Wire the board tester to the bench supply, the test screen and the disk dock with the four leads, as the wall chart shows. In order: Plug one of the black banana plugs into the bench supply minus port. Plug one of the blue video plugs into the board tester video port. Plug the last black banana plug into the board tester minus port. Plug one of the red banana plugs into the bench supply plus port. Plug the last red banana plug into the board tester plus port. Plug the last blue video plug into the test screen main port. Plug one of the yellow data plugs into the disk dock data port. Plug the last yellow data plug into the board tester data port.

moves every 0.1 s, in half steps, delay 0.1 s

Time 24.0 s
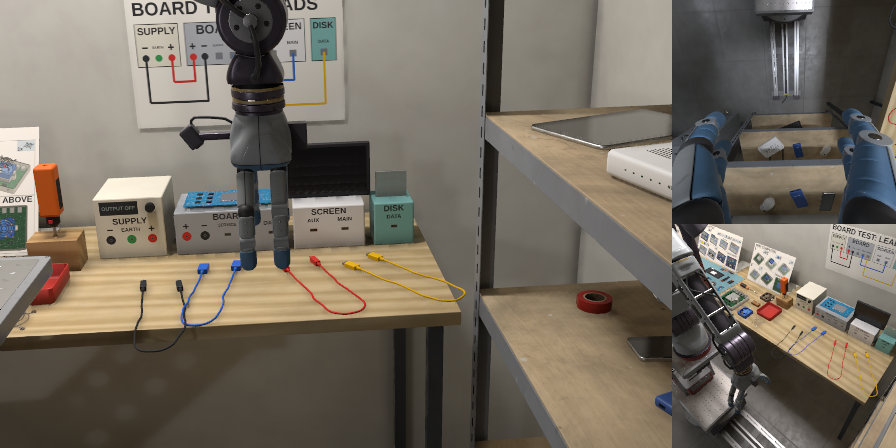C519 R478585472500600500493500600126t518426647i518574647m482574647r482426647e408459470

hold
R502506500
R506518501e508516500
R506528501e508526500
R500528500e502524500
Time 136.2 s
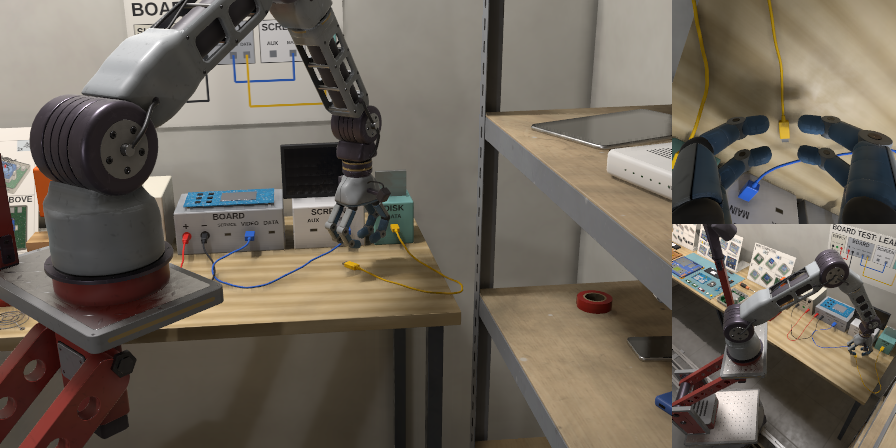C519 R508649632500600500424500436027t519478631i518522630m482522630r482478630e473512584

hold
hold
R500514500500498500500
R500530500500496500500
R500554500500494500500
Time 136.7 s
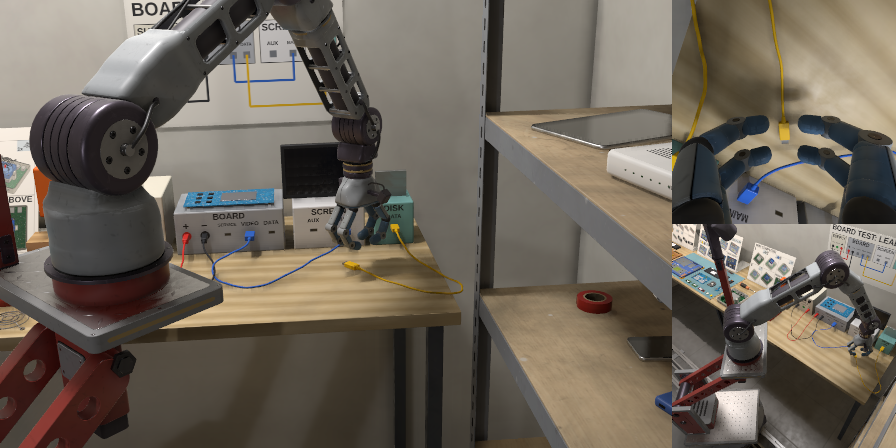C519 R508652632500600500424500435027t519478631i518522630m482522630r482478630e474515585

R500568500502494500500
R502564500
R500544500500498498500
R500522500
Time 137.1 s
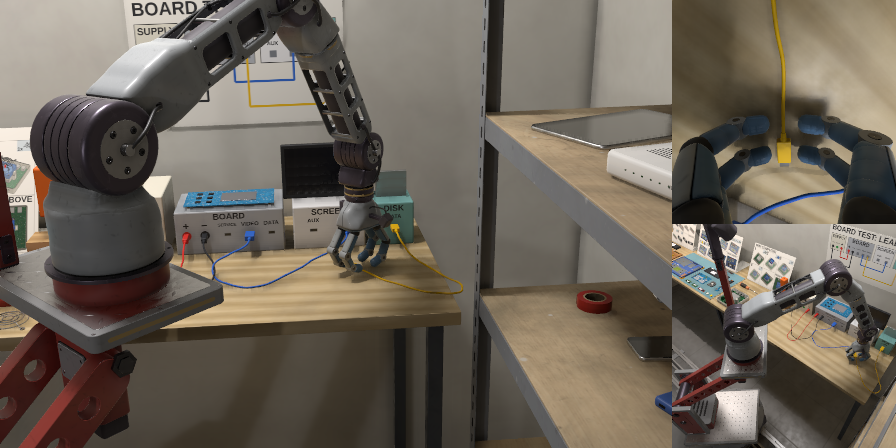C519 R508664632500600500426500432027t519478631i518522630m482522630r482478630e476523588

hold
hold
Rt500503500i500499500m500499500r500501500
Rt500506500i500495500m500495500r500505500
Ri500492500m500492500r500508500
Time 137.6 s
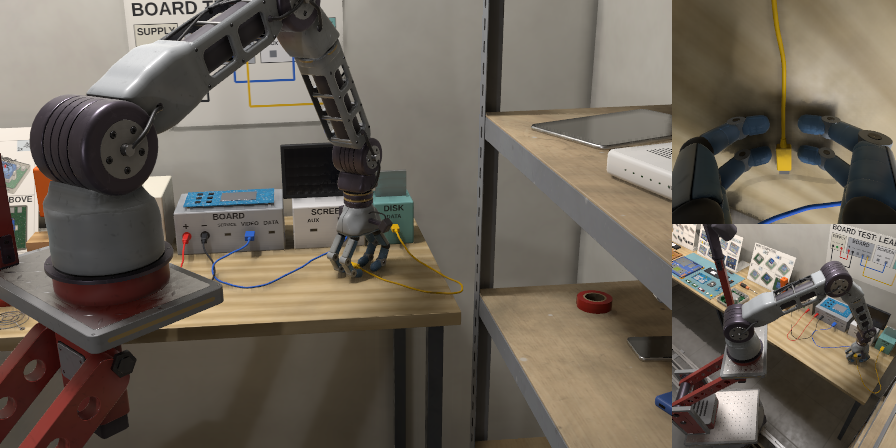C519 R508665632500600500426500432025t519480631i518521630m482521630r482479630e476524589

Rm500490500r500509500
Rt500502500i500495500m500495500r500504500
Rt500502500i500496500m500501500r500499500
Rt500503500r500499500
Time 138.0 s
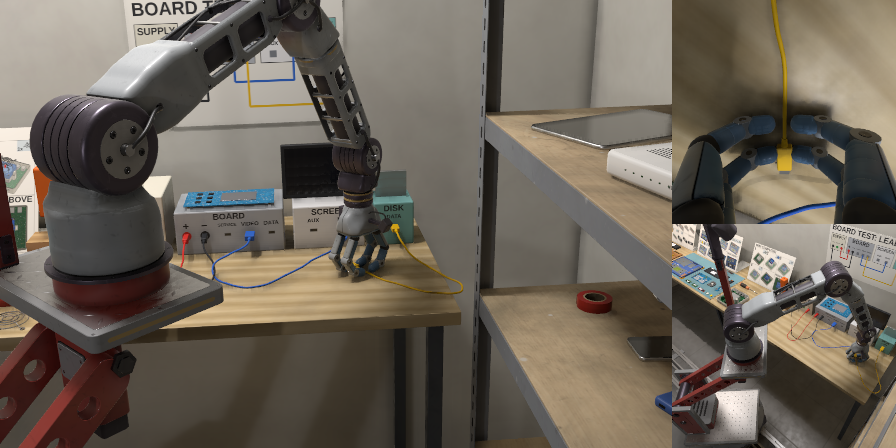C519 R508665632500600500426501432011t519486631i518513630m482516631r482484631e476524589

Rt500503500
Rt500500499i500498499m500496498r500504498
Rt500505496i500490494m500487494r500512494
Rt500510492i500482488m500479488r500520488
Rt500515490i500479484m500475483r500525483
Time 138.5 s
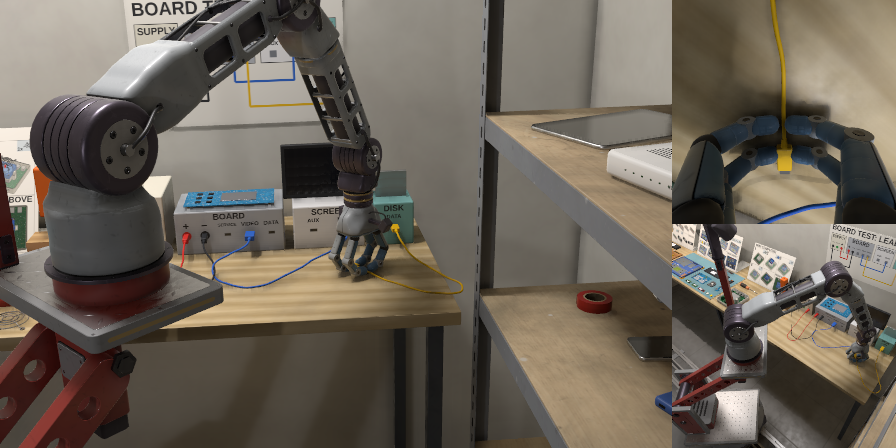C519 R508665632500600500426500432000t519490628i518506627m482514630r482486630e476524589

Rt499511494i500484490m500477486r500523486
Rt499509495i500487492m500480488r500521488
Rt500508496i500487493m500480489r500521489
Rt500507496i500488493m500481490r500519490
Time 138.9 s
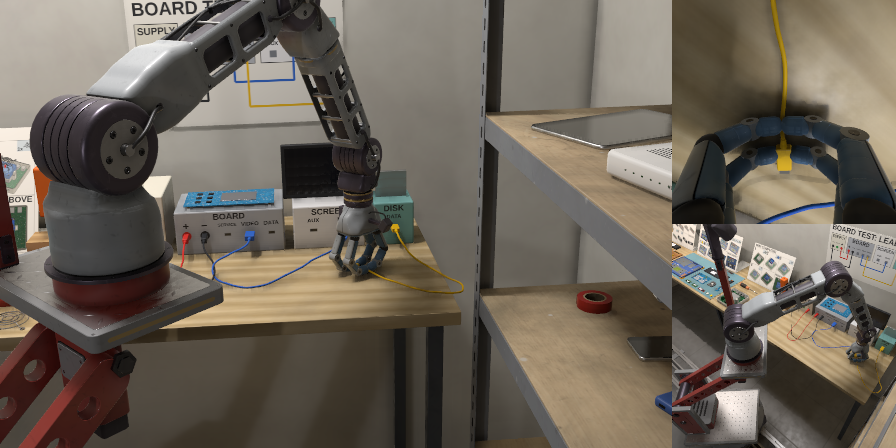C519 R508665632501600500426501432000t518493627i518504627m482513630r482485630e476524589

Rt500496503i500507504m500498501r500504500
R500502500
Rr500505499
R500500500t500499501i500505502m500496499r500506498
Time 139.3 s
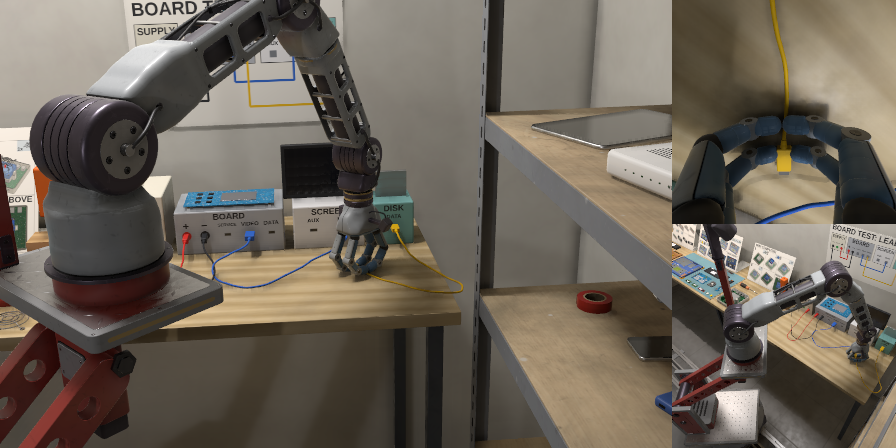C519 R508664632501600500426501432003t518489630i518508629m482514632r482485632e476524589

R498490500i500504502r500507498
R496474501500502502500i500504502m500495499
R493446504500510502500i500501500m500494498r500508497
R486426507500520500500m500493497r500508497
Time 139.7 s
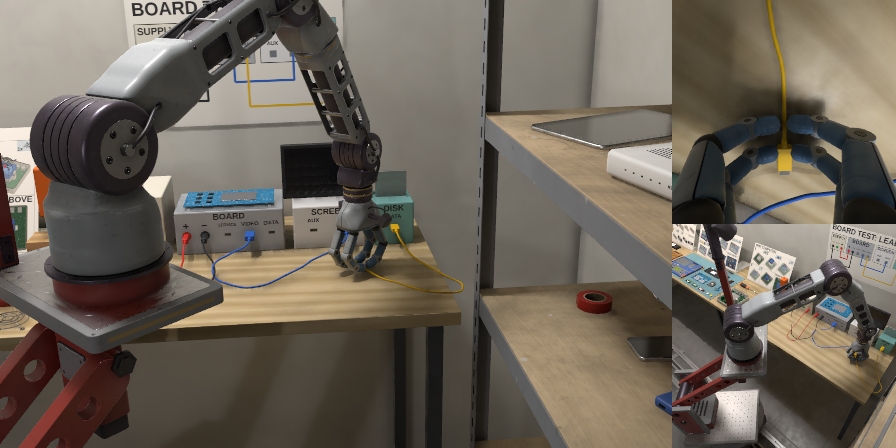C519 R507659632500600500425500434007t518489630i518512631m482515633r482486632e475520587

R460430513500530500500i500499499m500492496r500508496
R434450517500536502500i500499500m500491496r500509496
R413474520500538502500m500491495
R405490520500538502500m500490495r500510495
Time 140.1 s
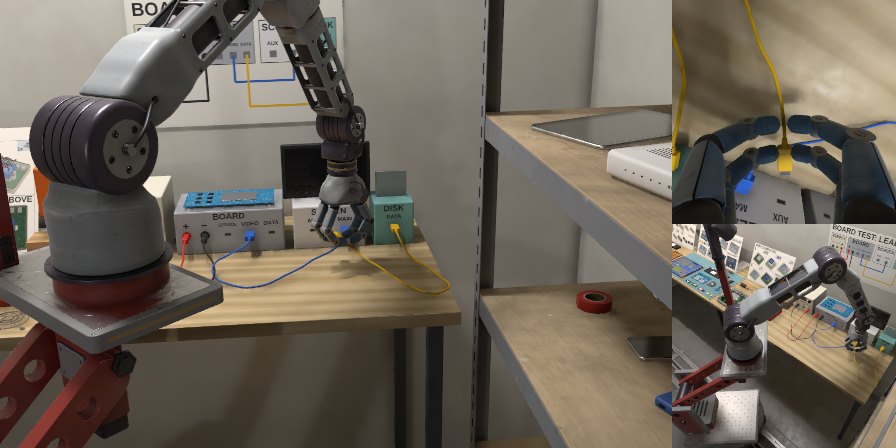C519 R495648635499600500411500454006t518489630i518511631m482515633r482486632e466510587

R400498521498538501500
R402500522499538504500m500489494
R404500524500538502500r500511494
R406506525500536502500m500488494
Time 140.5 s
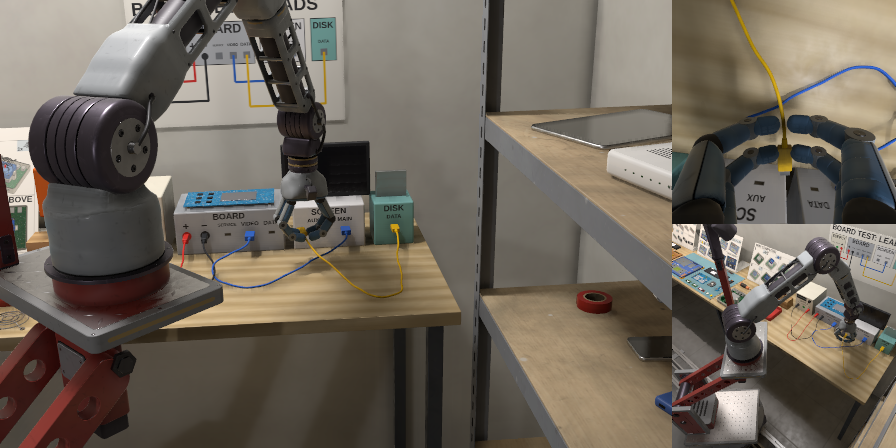C519 R475648640498600500402499480006t518489630i518511631m482514632r482486632e454507591

R419522530500526502500m500488493r500512493
R439538533500514502500m500487493
R465534535
R485518529m500486493r500513493
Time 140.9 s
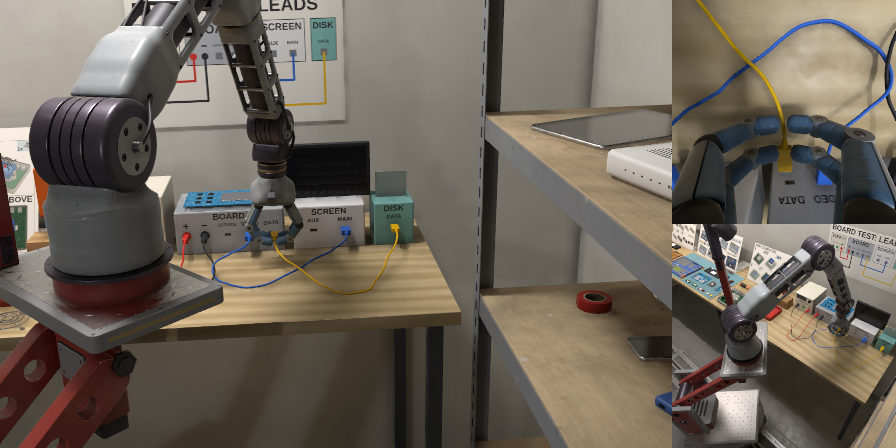C519 R461654646498600499400498492006t518489630i518511631m482514632r482487632e447512597

R497504520r500513492
R501502506m500485492
Rr500514492
hold
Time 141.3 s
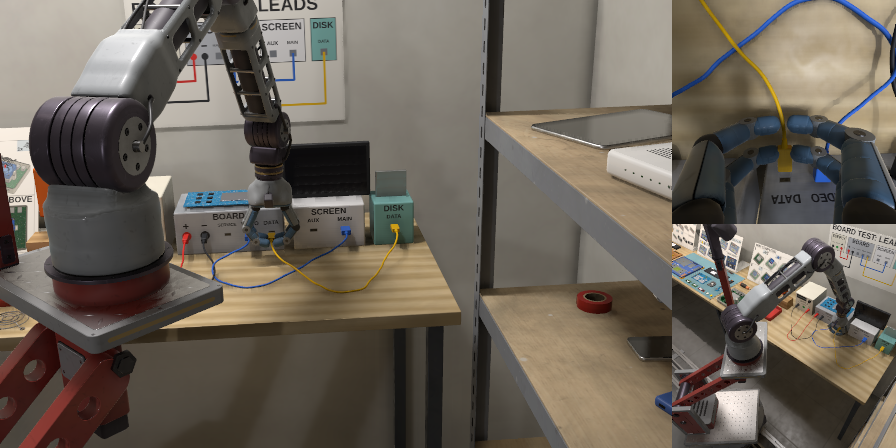C519 R461654648498600500400498492006t518489630i518511631m482514632r482486632e447513598

Rm500484491r500514491
R500500502r500515491
R501502506m500483491
R500502510
R499502512m500483490r500516490
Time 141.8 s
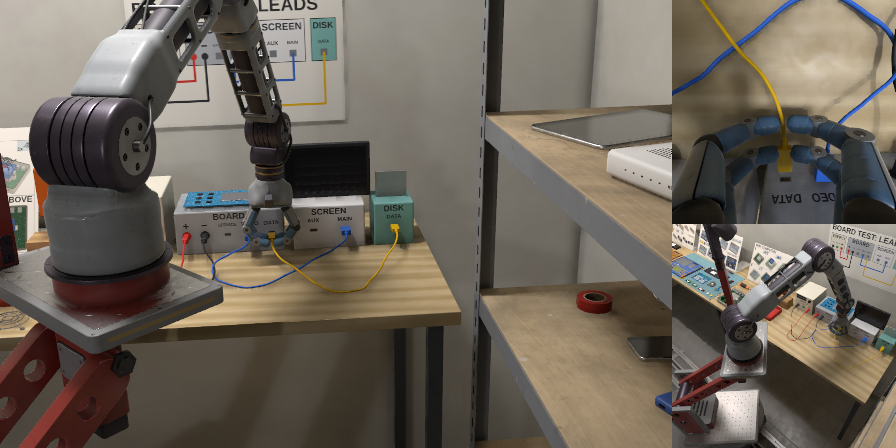C519 R461655649498600500400498492006t518489630i518511631m482514631r482486632e447514599

R499500512m500482490
R499500514r500517490
R497502512500502500500m500482489r500518489
R499502506
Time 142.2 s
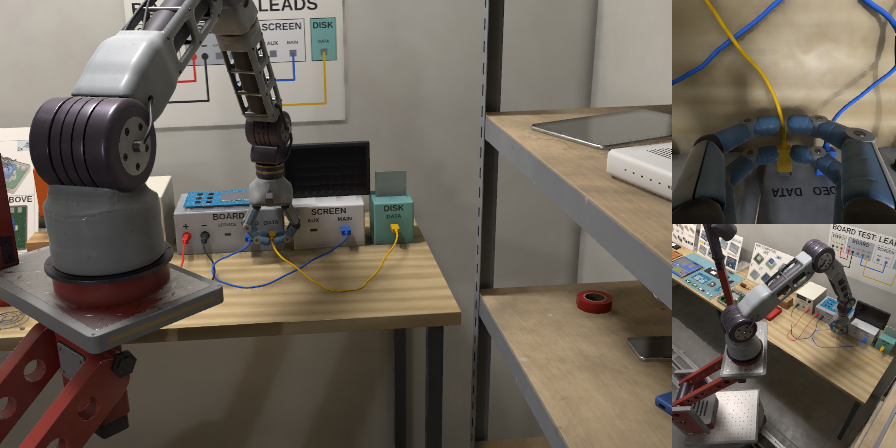C519 R461654652497600500400497492006t518489630i518511631m482513631r482486632e446515599

R501502506t500501500i500498500m500489494r500510494
R500500508500500500500t500504500i500495500m500496498r500504498
Rt500504500i500495500m500498499r500503499
Rt500504500i500495500r500502499
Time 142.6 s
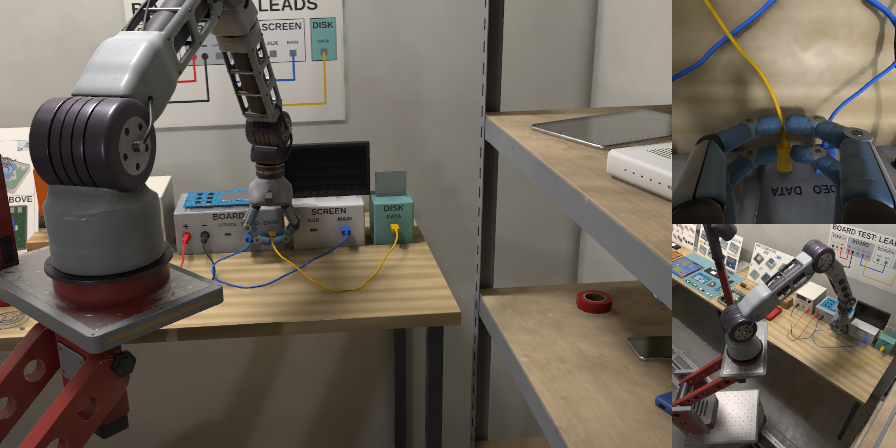C519 R461654653497600500400497492000t518492630i518507631m482514632r482485632e446515599

R500500502t500504500i500495500m500498499
Ri500494500
Rt500504500i500494499m500498499r500502499
R500500502t500501499i500497498
Rt500507495i500487491m500487493r500514493
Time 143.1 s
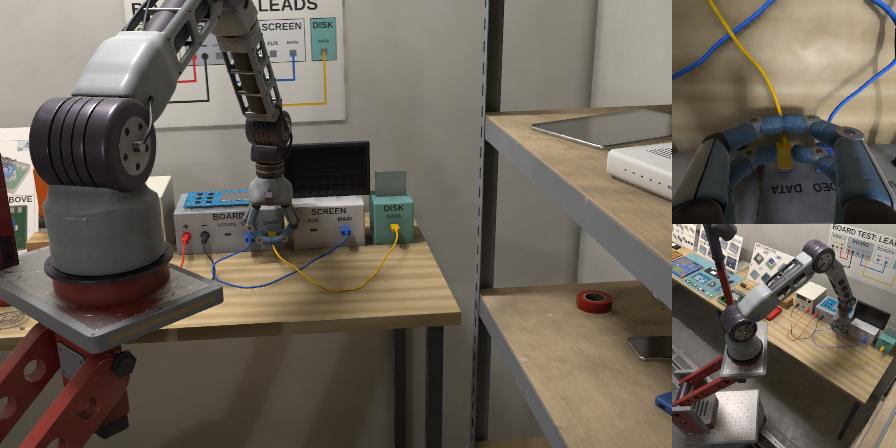C519 R461654653497600500400497492000t518494632i518505633m482515632r482485632e446515599

Rt500513489i500479482m500478485r500523485
R500498500t500517486i500474477m500473480r500528480
hold
R499498504
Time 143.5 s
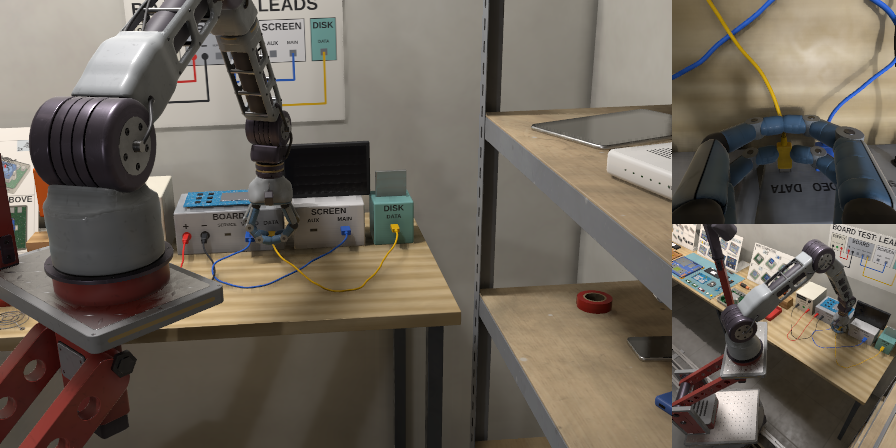C519 R461654653497600500400497493000t518495630i518504631m482514631r482486631e446515599

R498498508
R499498512
R499498512
R499498512
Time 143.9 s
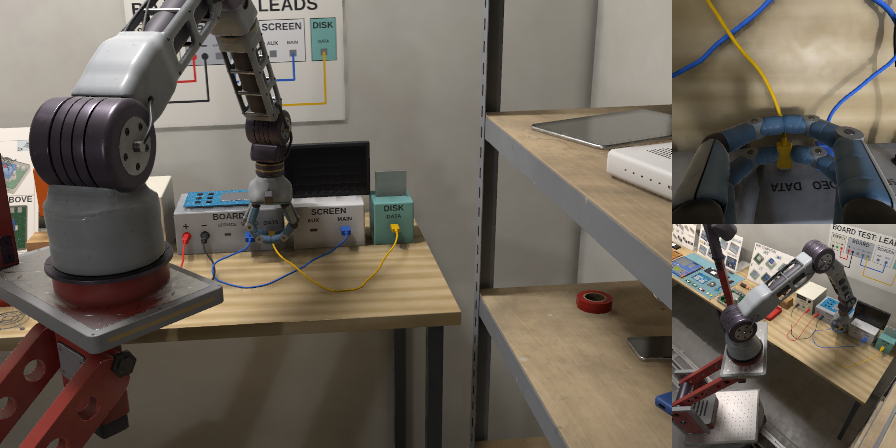C519 R461654653497600499400497493000t518495630i518504631m482514631r482486631e446516600

R501498515
R500498516
R499498514
hold
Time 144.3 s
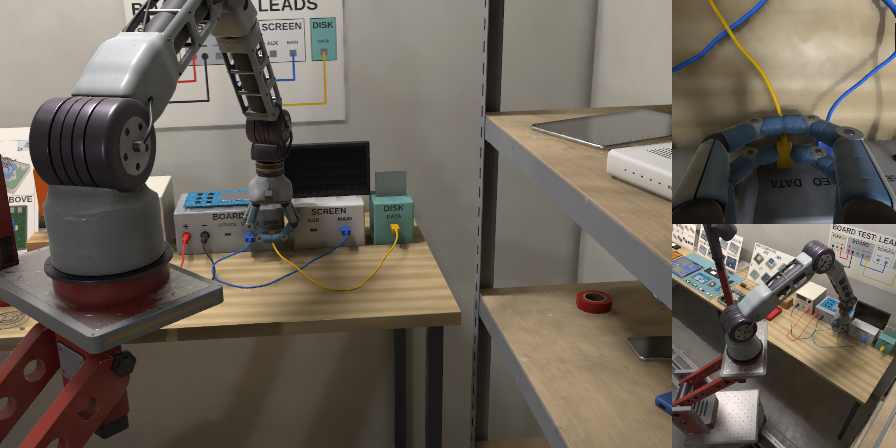C519 R461654654497600499400497493000t518495630i518504631m482514631r482486631e446516600

Ri500474479
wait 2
R501498506
R500498502
R500498498
hold
R501500496
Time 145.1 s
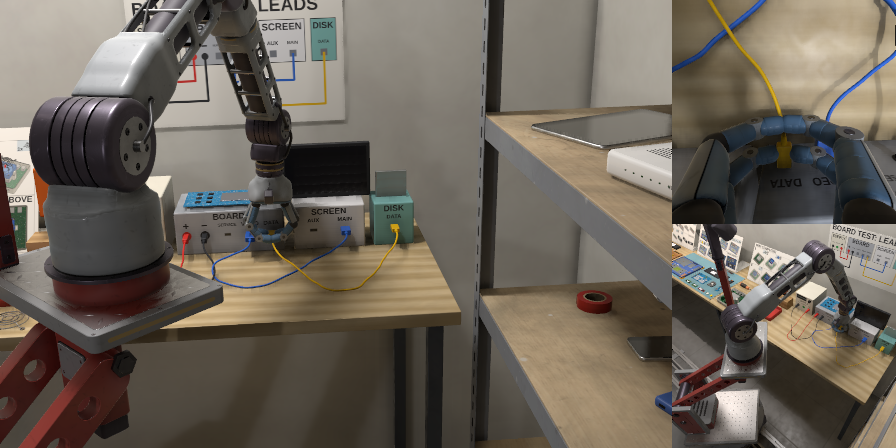C519 R461654654497600500400497493000t518495630i518504631m482514631r482486631e446516600

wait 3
R500500500
R499500504t500516488i500475479m500474481r500526481
Rt500509492i500483486m500480487r500520486
Rt501495498i500501496m500495496r500506495
Rt501486502i500515500m500505500r500495499
Rt500486503i500518500m500507500r500493499
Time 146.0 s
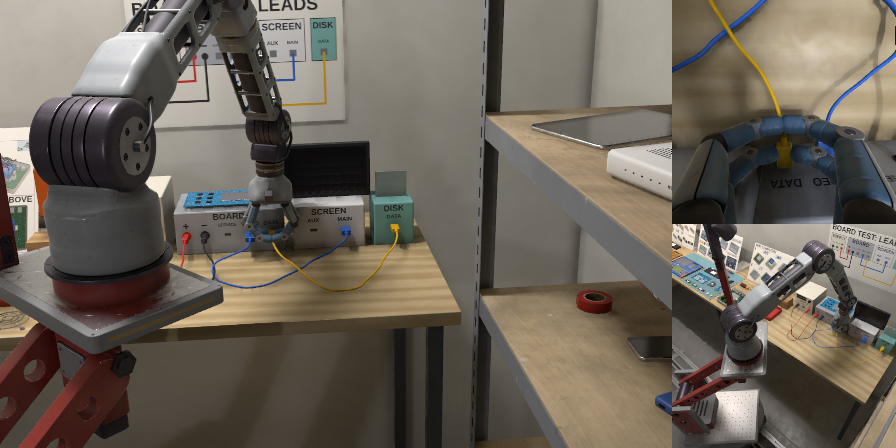C519 R461654654497600500400497492000t518492629i518505629m482514631r482486631e446516600

Rt500490502i500515502m500508500r500493500
Ri500506501m500505500
Rt500499499m500501500r500499500
hold
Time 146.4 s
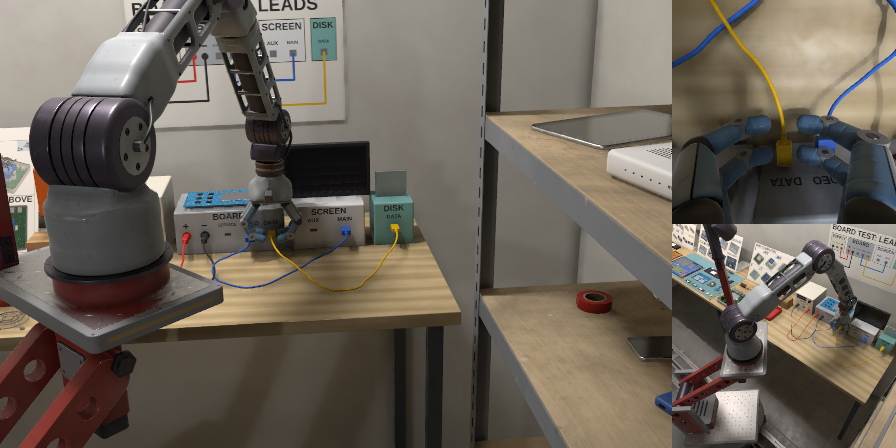C519 R461654655497600500400497493025t518479631i518521631m482521631r482479630e446516600

hold
R500496500
R500478498
R499454494t500499500i500501500m500501500r500499500
R497426485t500495500i500505500m500505500r500495500
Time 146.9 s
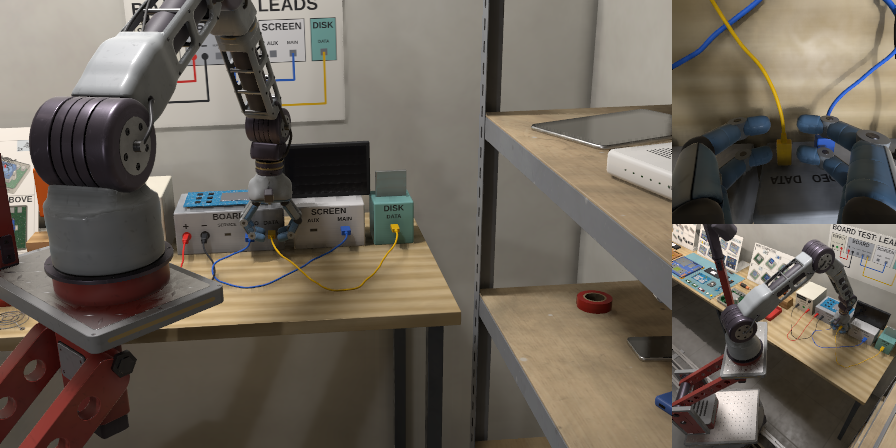C519 R461651655497600500400497493025t518479631i518521631m482521631r482479630e445513598

R494408474t500491501i500508500m500508500r500492500
R489402458500500498500t500489501i500511500m500510501r500490501
R484408445t500489505i500511505m500511505r500489505
R480412436t500490509i500512510m500512510r500488510
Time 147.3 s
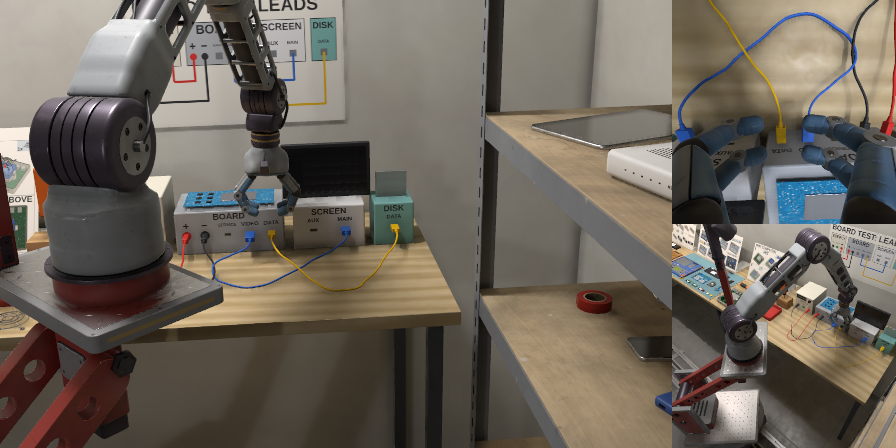C519 R459633648498600501400498492045t518469632i518530631m482529631r482471631e442496587

R479414433499500498500t500491512i500510512m500510512r500490512
R477416431t500491510i500511510m500511510r500489510
R477420433t500491506i500510506m500511506r500490506
R482434444498500500500t500490502i500511503m500511503r500489503
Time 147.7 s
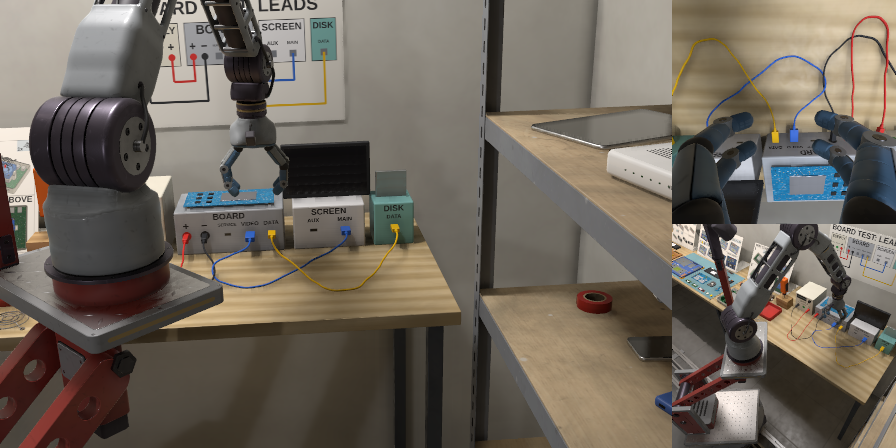C519 R455615634500600501400500493072t518457645i518545645m482545645r482455645e437480571

R487452460t500489500i500510501m500511501r500489501
R493476478t500488500i500511500m500511500r500489500
Rt500488500i500511500m500511500r500489500
Rt500489500i500511500m500511500r500489500
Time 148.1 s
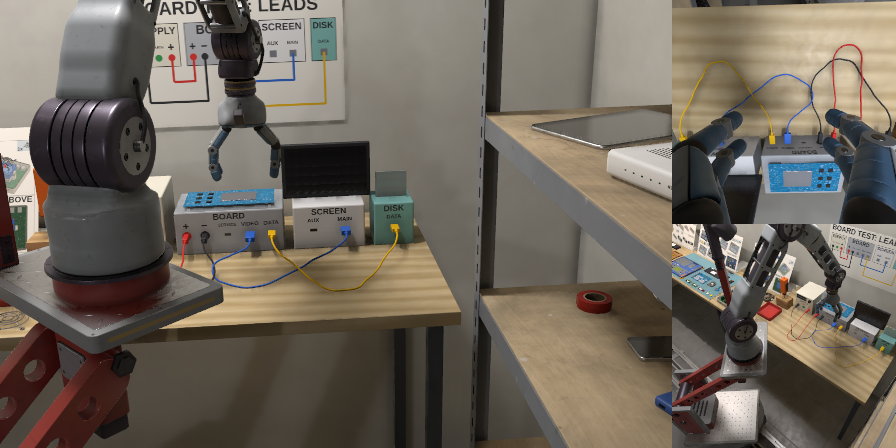C519 R453607627500600500400500493100t518442647i518558647m482558647r482442646e434475564

Rt500491500i500511500m500511500r500489500
Rt500490500i500511500m500510500r500489500
Ri500507500r500493500
Rt500496500m500503500
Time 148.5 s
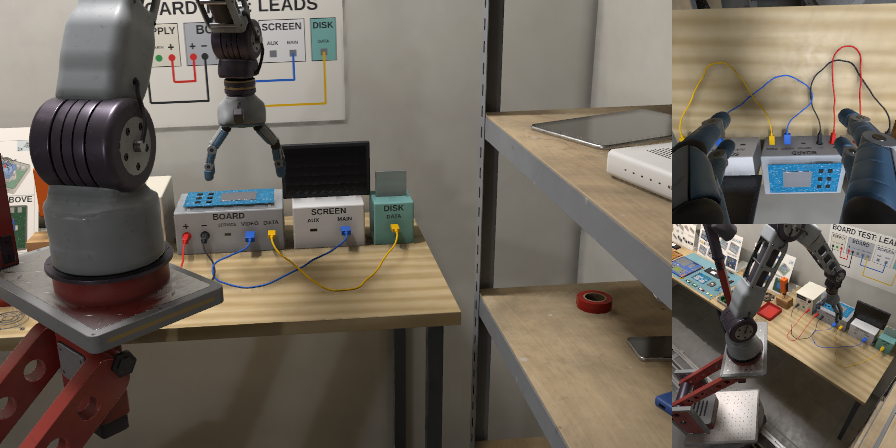C519 R453607627500600500400500493126t518429647i518573647m482573647r482427646e435475565

hold
hold
hold
hold
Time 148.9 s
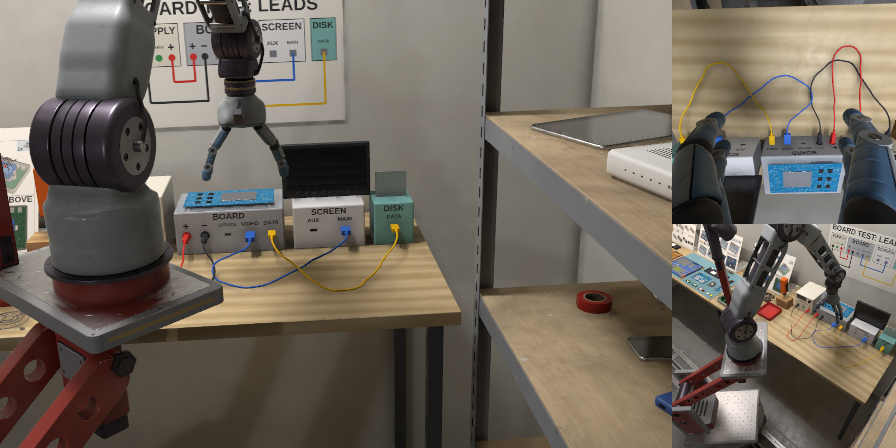C519 R453607627500600500400500493126t518426647i518574647m482574647r482426646e435475565

hold
hold
hold
hold
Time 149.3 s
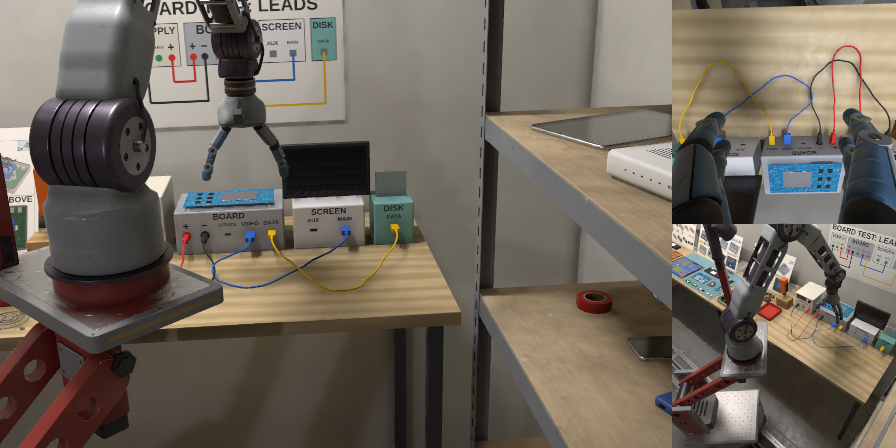C519 R453607627500600500400500493126t518426647i518574647m482574647r482426646e435475565

hold
hold
hold
hold
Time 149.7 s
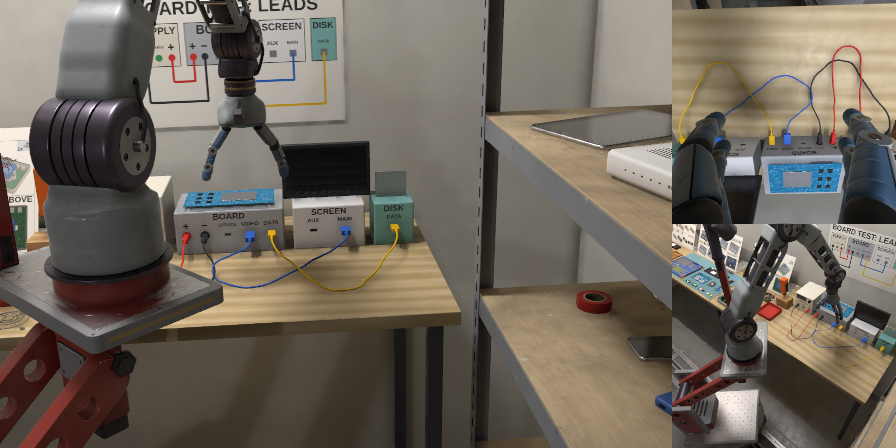C519 R453607627500600500400500493126t518426647i518574647m482574647r482426646e435475565

done
